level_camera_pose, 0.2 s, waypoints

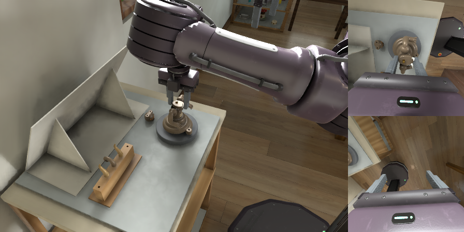R 304 445 934, 0 100 0, 67 0 75, 110. L 9 596 671, 0 100 0, 92 0 -40, 43. Base. Camera 731, -1 70 72, 100 1 0
R576611484500600500567500575110 L502649418500600500592500460043 B500500500

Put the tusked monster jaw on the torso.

L502650418500600500592500460037
